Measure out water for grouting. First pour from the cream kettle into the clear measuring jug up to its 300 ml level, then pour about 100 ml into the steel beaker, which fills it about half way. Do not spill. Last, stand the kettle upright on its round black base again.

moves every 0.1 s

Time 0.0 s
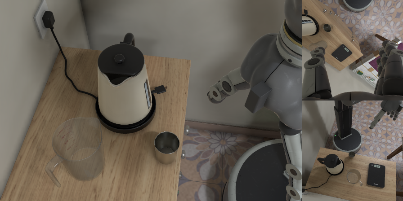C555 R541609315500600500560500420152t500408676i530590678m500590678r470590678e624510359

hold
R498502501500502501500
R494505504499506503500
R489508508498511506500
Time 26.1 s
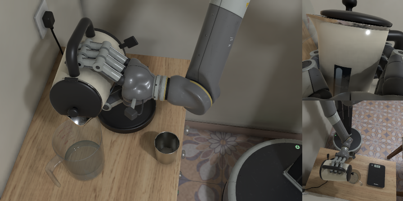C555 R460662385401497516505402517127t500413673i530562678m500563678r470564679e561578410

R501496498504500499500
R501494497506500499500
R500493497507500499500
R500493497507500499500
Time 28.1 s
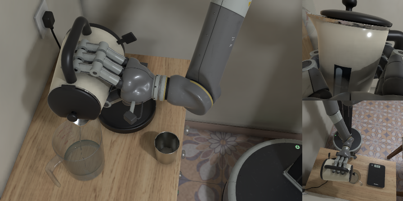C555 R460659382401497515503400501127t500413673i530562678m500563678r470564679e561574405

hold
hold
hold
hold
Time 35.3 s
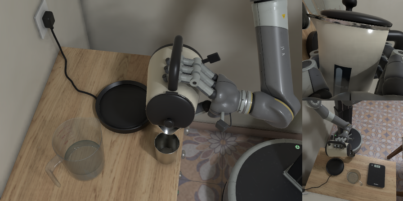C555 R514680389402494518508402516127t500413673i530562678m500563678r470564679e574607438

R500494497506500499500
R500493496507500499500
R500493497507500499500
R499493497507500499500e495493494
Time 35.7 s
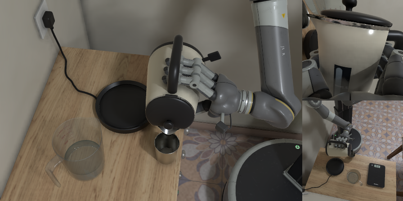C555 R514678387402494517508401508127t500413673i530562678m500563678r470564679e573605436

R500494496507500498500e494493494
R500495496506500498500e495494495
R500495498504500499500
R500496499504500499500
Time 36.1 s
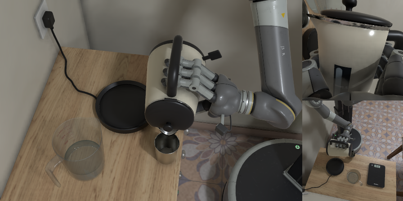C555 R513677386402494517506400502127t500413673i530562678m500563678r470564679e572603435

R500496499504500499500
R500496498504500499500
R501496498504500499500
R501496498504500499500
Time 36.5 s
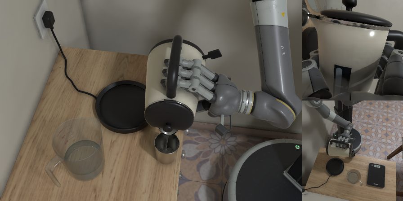C555 R513676385402494517505400498127t500413673i530562678m500563678r470564679e571602434

R500496498504500499500
R500496498504500499500
R500496498504500499500
R500496498504500500500
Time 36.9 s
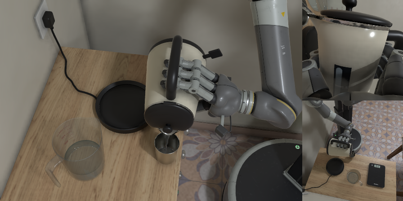C555 R513675385402494517505400494127t500413673i530562678m500563678r470564679e571601433

R500496497504500500500
R501497498504500499500
R501497498
R500497499503500499500
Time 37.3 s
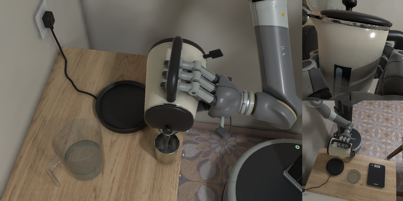C555 R513674384402494516505401490127t500413673i530562678m500563678r470564679e570601433

hold
hold
hold
R501498500
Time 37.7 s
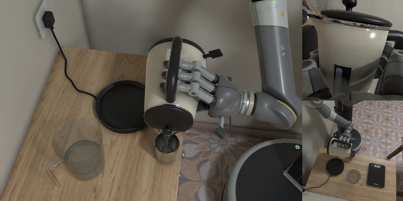C555 R513674383402494516505401489127t500413673i530562678m500563678r470564679e570601432

hold
hold
hold
hold
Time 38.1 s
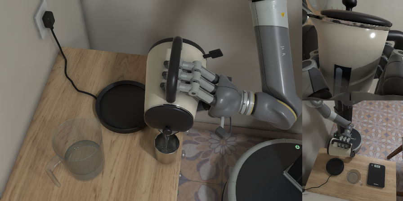C555 R513674383402494516505401489127t500413673i530562678m500563678r470564679e570601432

hold
hold
hold
hold
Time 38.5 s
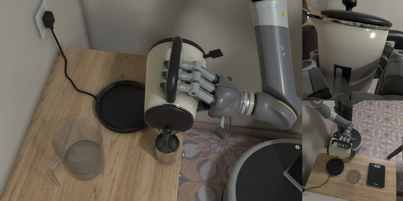C555 R513674383402494516505401489127t500413673i530562678m500563678r470564679e570601432

hold
hold
hold
hold
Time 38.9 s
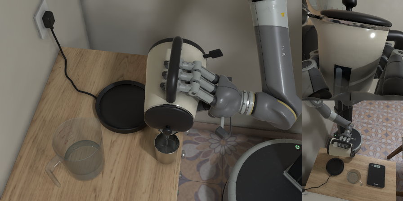C555 R513674383402494516505401489127t500413673i530562678m500563678r470564679e570601432

hold
hold
hold
hold
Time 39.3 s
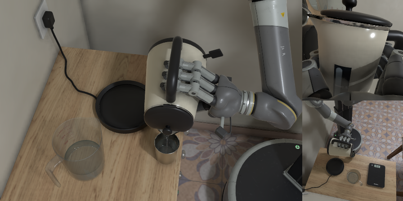C555 R513674383402494516505401489127t500413673i530562678m500563678r470564679e570601432

hold
R501500502499500500500
R501501504496500500500
R501503506494500500500
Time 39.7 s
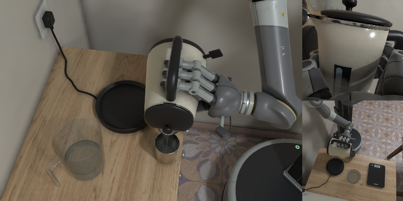C555 R513675384402494517505400493127t500413673i530562678m500563678r470564678e571602433

R502505506492500501500
R502506506491500501500
R502506507491500501500e503504504
hold
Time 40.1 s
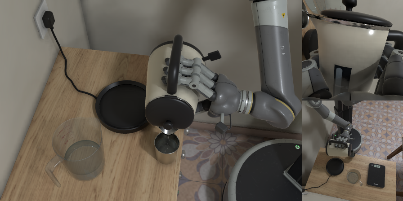C555 R514678387402494518507401509127t500413673i530562678m500563678r470564678e573605436

hold
hold
R500498500
hold
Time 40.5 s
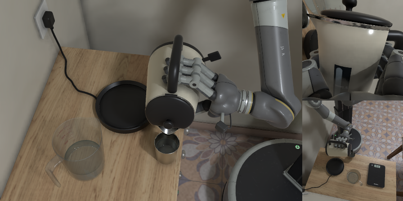C555 R514678388402494518508401510127t500413673i530562678m500563678r470564678e573605436

hold
hold
hold
hold
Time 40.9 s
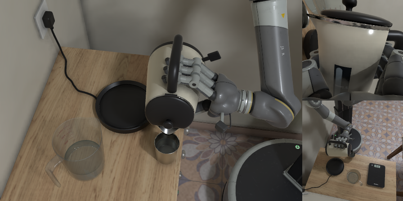C555 R514678388402494518508401510127t500413673i530562678m500563678r470564678e573605436

hold
hold
R501498500501500500500
hold
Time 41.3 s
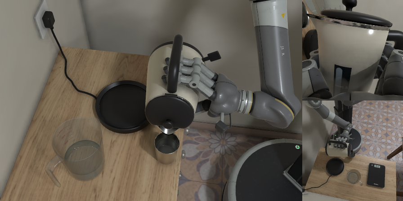C555 R514678388402494518508401510127t500413673i530562678m500563678r470564678e573605436

hold
hold
hold
hold
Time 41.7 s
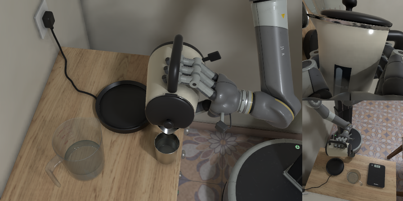C555 R514678388402494518508401510127t500413673i530562678m500563678r470564678e573605436

hold
R501498501499500500500
R501498502496500500500
R501497505492500500500
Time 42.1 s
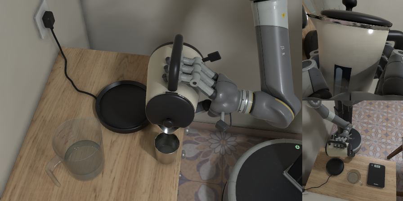C555 R514678388402494518508401514127t500413673i530562678m500563678r470564678e574605437

R499496507489499501500
R494493507487499502500
R488491507486500502500
R485490507485500502500
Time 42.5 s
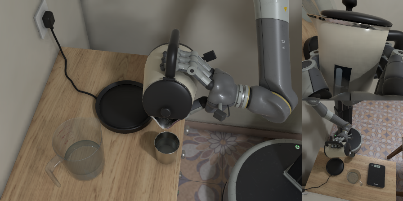C555 R511676391402495519511407536127t500413673i530563678m500563678r470564678e577603440

R484490506484500502500
R484490506484500502500
R484491507485500502500
R485494507485500502500
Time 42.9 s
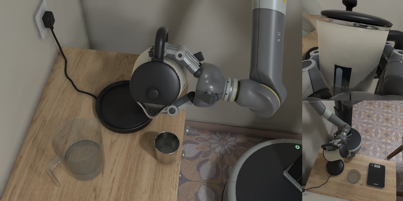C555 R503673394402496520515421559127t500413673i530563678m500563678r470564678e579599442

R485496507485500502500e503495502
R484498507485500502500e502495502
R484498507484500502500e503496503
R485499506484500502500e503497503
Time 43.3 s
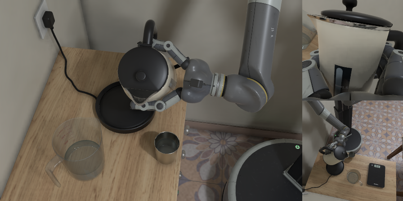C555 R496673398402498521518440578127t500413673i530563678m500563678r470564678e580598444

R485500507484500502500e503500502
R484501506484499502500e503501502
R485503507485499502500e503501503
R485503507485500502500i500479500m500481500r500486500e502504502
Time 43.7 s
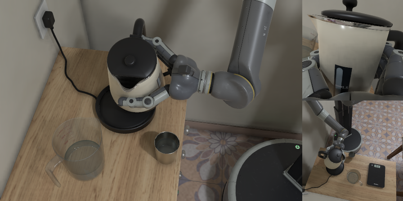C555 R489674401402499521520464591127t500414673i530563678m500564678r470565678e582600445

R485504507485500501500
R487505506486500501500
R490504504489500502500
R494508503493500501500
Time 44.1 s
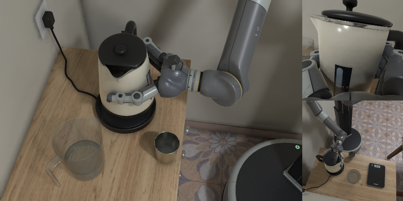C555 R482677403402501521521486597127t500414673i530563678m500564678r470565678e583604446

R497512502496500500500
R499513500
R500510499
R501504499
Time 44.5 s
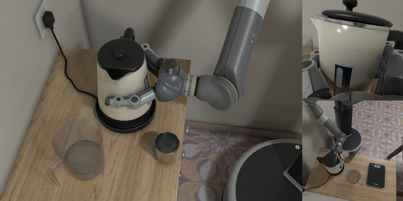C555 R481683404402501521521490597127t500414673i530563678m500564678r470565678e582609445

R501500500
R501498500500500499500
hold
hold
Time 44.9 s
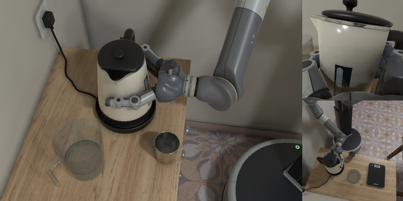C555 R481684404402501521521491597127t500414673i530563678m500564678r470565678e582609445

R501498500500500500500
hold
hold
R500499499
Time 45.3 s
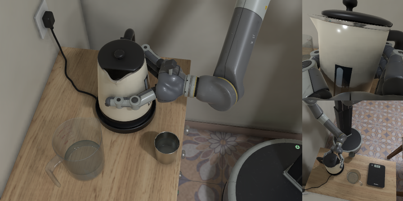C555 R481684404402501521521491597127t500414673i530563678m500564678r470565678e583609446

R501500497
R501501496
R501502497
R501503499
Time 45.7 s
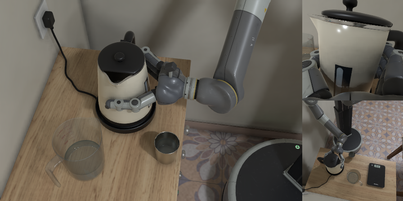C555 R481685403402501521521491597127t500414673i530563678m500564678r470565678e582611445

R501504500
R500503501
R500503500
R501503500
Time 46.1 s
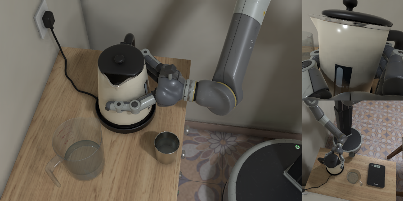C555 R481687403402501521521491597127t500414673i530563678m500564678r470565678e582613444

R501498500
hold
hold
hold
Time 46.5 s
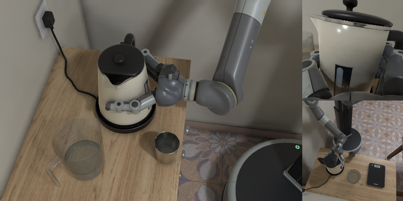C555 R481687403402501521521491597126t500414673i530563678m500564678r470565678e582612445

hold
hold
R501499500t500524505i500484500m500485500r500488500
Rt500508502i500494500m500495500r500496500
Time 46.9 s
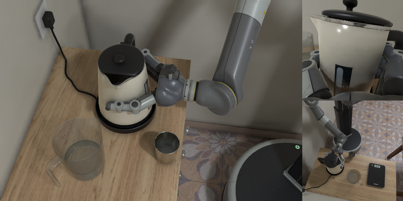C555 R481687403402501521521491597127t500414673i530563678m500564678r470565678e582612445

Rt500499500i500501500m500501500r500501500
Rt500498500i500502500m500502500r500502500
Rt500498500i500503500m500503500r500503500
R501500500t500497500i500504500m500504500r500504500
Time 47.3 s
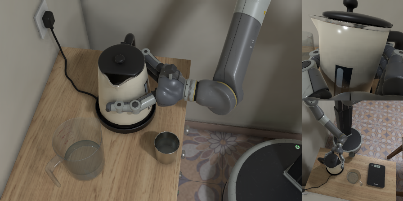C555 R481687403402501521521491597133t500411672i530566678m500567678r470568678e582612445

Rt500493501i500516500m500517500r500515500
Rt500492501i500523500m500523500r500517501
Rt500497503i500519500r500513501
Rt500502503r500506501
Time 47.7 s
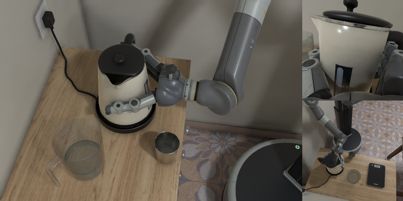C555 R481687403402501521521491597152t500402673i530588678m500589678r470585679e582612445

Ri500503500r500506499
Rt500506502
R501500501t500505502
R507500499t500505502
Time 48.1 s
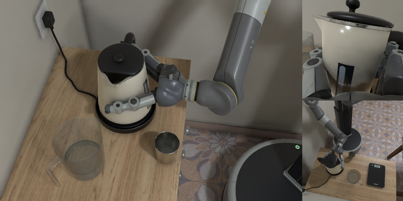C555 R482687402402501521521491597152t500407676i530591678m500591678r470590678e582612445

R514500497
R522500496
R528499494t500499499
R531498493t500498499
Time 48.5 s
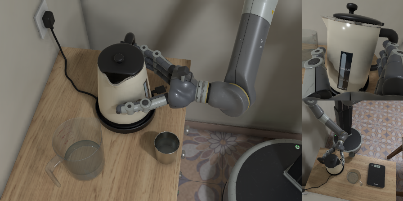C555 R491687401402502522521491597152t500410677i530591678m500591678r470590678e586614448

R532497492
R535494492
R538492492t500499500
R537492492
